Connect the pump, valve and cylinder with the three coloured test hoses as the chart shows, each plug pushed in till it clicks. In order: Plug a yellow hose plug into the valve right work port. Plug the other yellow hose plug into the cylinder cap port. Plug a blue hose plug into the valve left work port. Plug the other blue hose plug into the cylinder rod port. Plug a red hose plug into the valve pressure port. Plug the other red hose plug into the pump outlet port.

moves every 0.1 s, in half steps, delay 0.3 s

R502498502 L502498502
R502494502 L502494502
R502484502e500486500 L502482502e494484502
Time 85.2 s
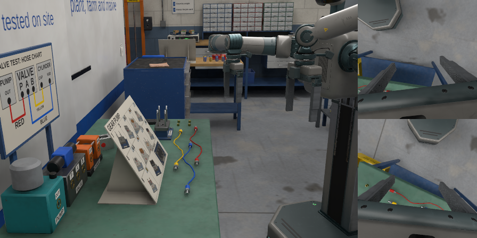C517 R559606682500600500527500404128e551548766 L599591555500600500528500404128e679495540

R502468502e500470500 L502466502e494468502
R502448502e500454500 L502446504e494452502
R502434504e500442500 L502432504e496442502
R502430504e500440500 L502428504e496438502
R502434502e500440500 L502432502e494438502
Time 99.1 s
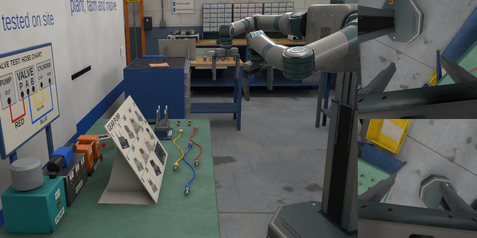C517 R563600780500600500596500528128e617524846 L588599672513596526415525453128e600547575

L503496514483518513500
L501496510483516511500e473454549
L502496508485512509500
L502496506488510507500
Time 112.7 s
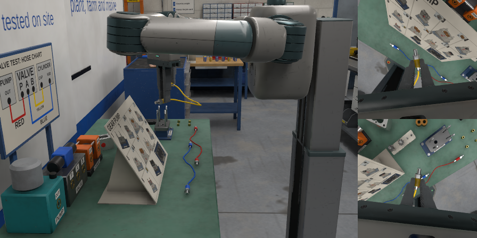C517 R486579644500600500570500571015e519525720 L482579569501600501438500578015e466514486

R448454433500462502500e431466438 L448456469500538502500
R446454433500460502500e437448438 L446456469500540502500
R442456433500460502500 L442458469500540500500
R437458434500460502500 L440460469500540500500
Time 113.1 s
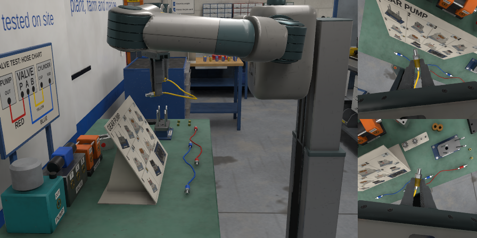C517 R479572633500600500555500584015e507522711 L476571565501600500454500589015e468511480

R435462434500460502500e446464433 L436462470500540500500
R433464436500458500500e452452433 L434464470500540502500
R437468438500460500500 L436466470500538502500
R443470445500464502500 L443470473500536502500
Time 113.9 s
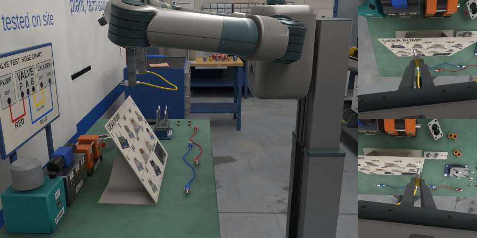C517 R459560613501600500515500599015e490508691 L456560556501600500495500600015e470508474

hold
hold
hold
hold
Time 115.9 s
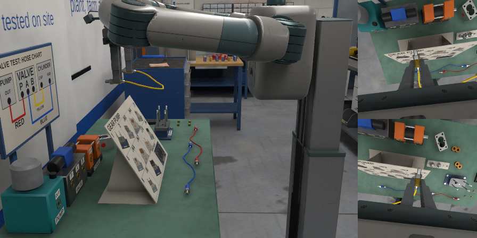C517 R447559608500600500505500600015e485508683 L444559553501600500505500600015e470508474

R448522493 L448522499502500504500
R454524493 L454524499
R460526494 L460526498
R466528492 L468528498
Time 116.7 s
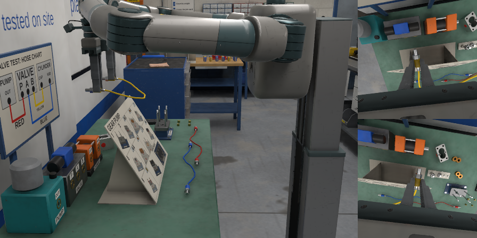C517 R430566606500600500505500600015e480511675 L428566553500600501505499600015e468512479

R482562495 L482560499
R486564497 L486562499
R490564497 L490564499500500500500
R494562498 L494564500
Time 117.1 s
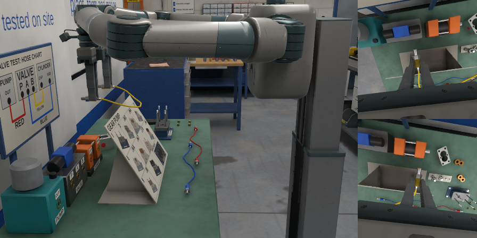C517 R427574605500600500505500600015e478515673 L424574553500600501505499600015e467517480

R498562498 L498562500
R500560500 L502560500
R502560500 L502560500
R502560500 L504560500
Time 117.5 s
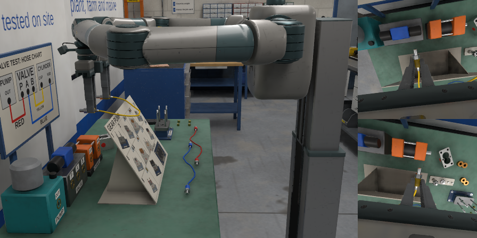C517 R425584604500600500505500600015e478521672 L422584553500600501505499600015e467522480

R502562500 L502562500
R502562500 L502560500
R502560500 L502562500e500532508
R504560500 L502560500
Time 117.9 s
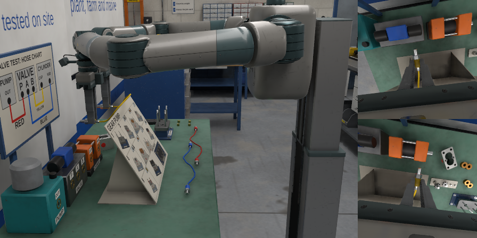C517 R424593604500600500505500600015e478526671 L422593553500600500505500600015e467527480

R504560500e500530494 L502560500
R502560500 L504560500
R502560500 L504560500
R502556500 L504556498
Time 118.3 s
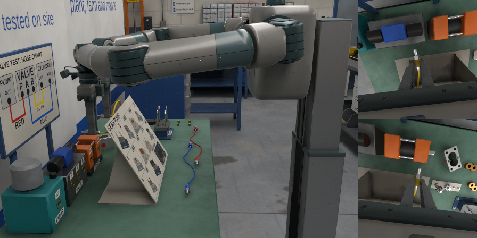C517 R424604604500600500505500600015e478532671 L421604553500600500506500600015e467532480

R502550500 L504550498
R502540498 L502540500
R502528498 L502530500
R504516498 L502518500
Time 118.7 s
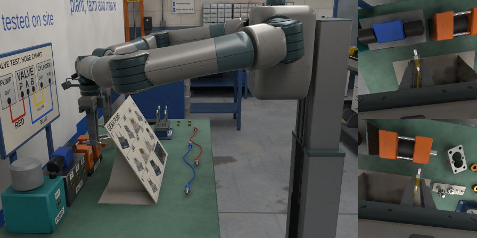C517 R424613605500600500505500600015e478536671 L422613553500600501505499600015e468538481

R504508500
hold
hold
hold
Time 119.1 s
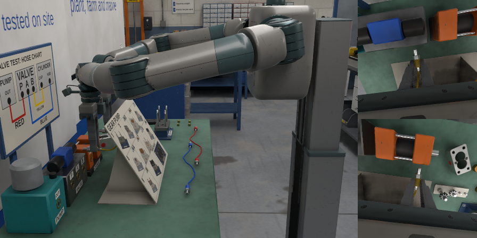C517 R424618604500600500505500600015e478540670 L422618553500600501505500600015e468541481

R502500500 L502502500
R502504500 L502508500
R502508498 L502518500
R502512498 L502526500
R502516498 L502532500
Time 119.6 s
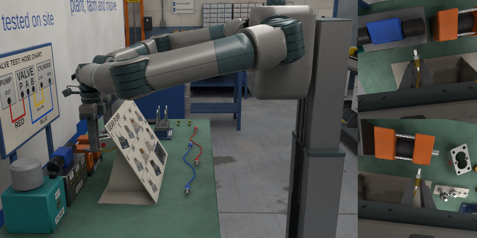C517 R424619604500600500505500600015e478540670 L422619553500600501505499600015e468541481

R502520498 L502538500
R502522498 L502540500
R502522498 L502544500
R502522498 L502544500
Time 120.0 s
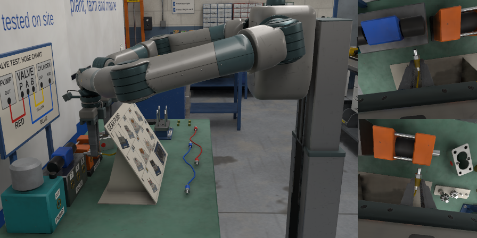C517 R424621604500600500505500600015e478541670 L422623553500600500506500600015e468543482

R502522498 L502542500
R502520498 L502540502e501518518
R502518498 L502536502500500500500
R502512498 L504528502
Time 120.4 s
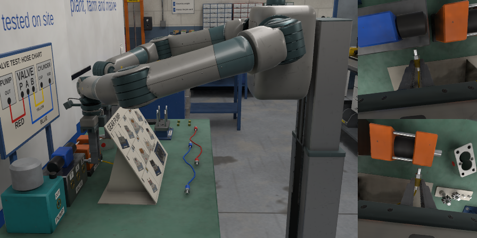C517 R424625604500600500505500600015e479543669 L421630553500600500506500600015e469547483

R502510498 L502520500
L502512500
hold
hold
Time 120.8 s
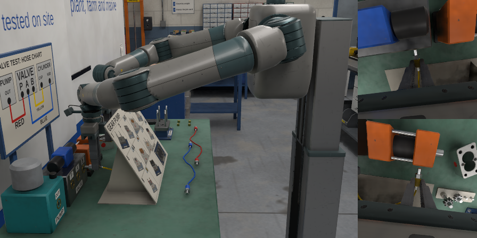C517 R424628604500600500505500600015e479544668 L421636553500600500505500600015e469550484

R504498500
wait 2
R502498500
hold
L502496500
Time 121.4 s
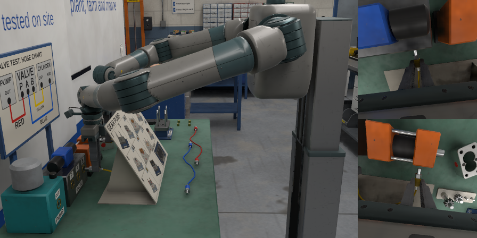C517 R424628603500600500505500600015e479545668 L421637553500600500505500600015e470551485

L500494500
L498494500
L496494500
L496496500
L496498500
L496498500
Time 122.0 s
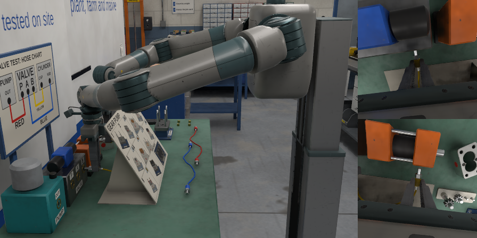C517 R424628604500600500505500600015e479545668 L421637553500600500505500600015e470551485

L496498500
L496498500
L496498500
L496496502
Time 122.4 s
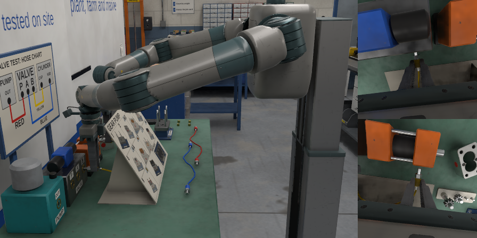C517 R424628604500600500505500600015e479545668 L420637553500600500505500600015e469550485

L494496502
hold
L494496502
L494496502
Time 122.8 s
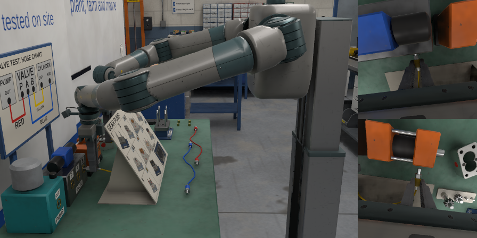C517 R424628603500600500505500600015e479545668 L419637553500600500505500600015e469551486

L492496502
L492496502500500502500
L490496501
L492496502
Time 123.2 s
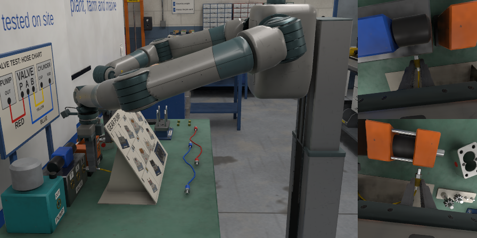C517 R424628603500600500505500600015e479545668 L419637553501600500505500600015e469551487

L492496502
L492496502
L490496501
L490496501
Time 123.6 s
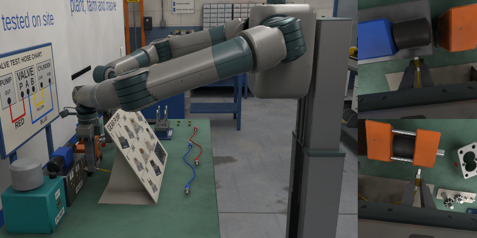C517 R424628603500600500505500600015e479545668 L418637553501600500505500600015e469551488

L488496501
L486496501
L484496501
L502498500500500500500
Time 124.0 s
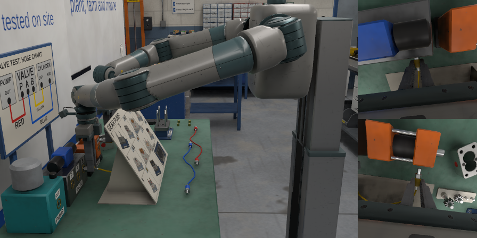C517 R424628603500600500505500600015e479545668 L417637553502600500505500600015e469551489

L502498500500500502500
hold
hold
hold
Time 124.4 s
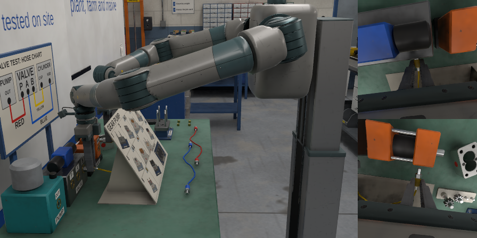C517 R424628603500600500505500600015e479545668 L417637553502600500505500600015e469551489

hold
hold
L502496502502500502500
L500496502
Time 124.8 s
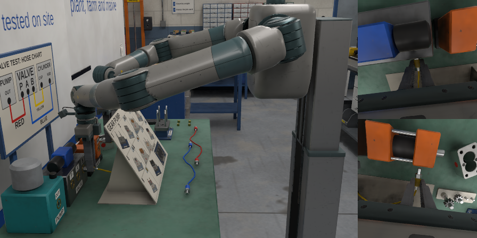C517 R424628603500600500505500600015e479545668 L417637553502600500505500600015e469551489

L498496502
hold
L496496502
L494496502
hold
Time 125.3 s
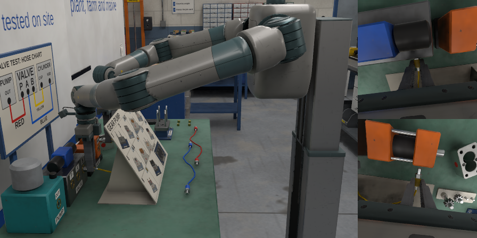C517 R424628603500600500505500600015e479545668 L417637553501600500505500600015e469551488

L492496502
L490498501500500504500
hold
L488498501
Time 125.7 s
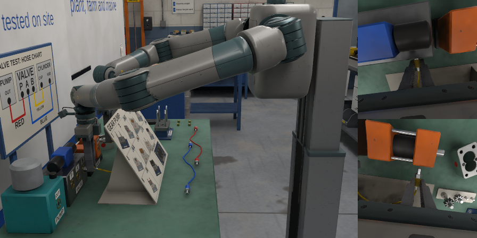C517 R424628603500600500505500600015e479545668 L417637553502600500505500600015e469551489

L486498503
hold
L486498503
hold
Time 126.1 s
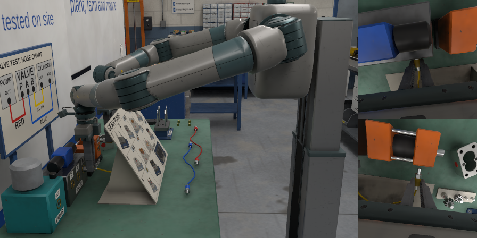C517 R425628603500600500505500600015e479545668 L417637553502600500505500600015e469551489

L486498503
L484498503
L482498503
hold
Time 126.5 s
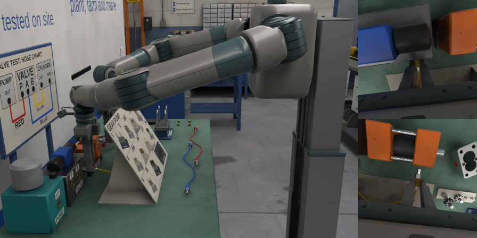C517 R425628603500600500505500600015e479545668 L416637553502600500505500600015e469551490

L480496503
hold
hold
L484498503
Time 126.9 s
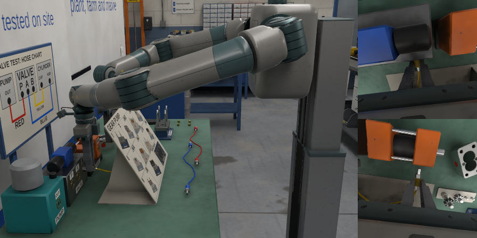C517 R425628603500600500505500600015e479545668 L416637553503600499505501600015e468551491

L488498503
L492498502
L494496502
L498496502
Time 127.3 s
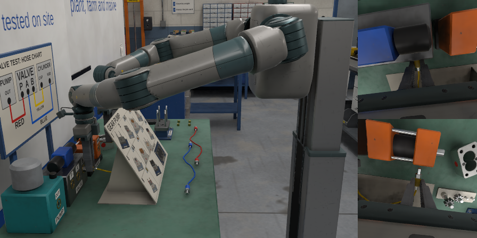C517 R425628603500600500505500600015e479545668 L416637553503600499505501600015e468551491

L500496502
L502496502
L504496502
hold
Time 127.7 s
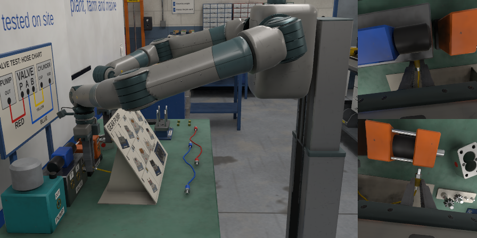C517 R424628603500600500505500600015e479545668 L416637553502600499505500600015e468551490

hold
hold
hold
hold
